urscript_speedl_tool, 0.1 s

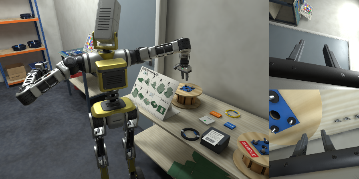R 408 653 1463, 16 98 11, -55 -1 84, 36. L -684 491 1386, 7 0 100, 0 -100 0, 50. Base. Camera 1620, -1 46 89, 100 2 0

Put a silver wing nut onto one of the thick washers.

speedl(in_tool([-0.030, 0.175, 0.014, 0.09, 0.16, 0.23]), a=5) # right
rq_move(172) # right
speedl(in_tool([0.000, 0.000, 0.000, 0.00, 0.00, 0.00]), a=5) # left
rq_move(139) # left
set_base([0.000, 0.000, 0.00])
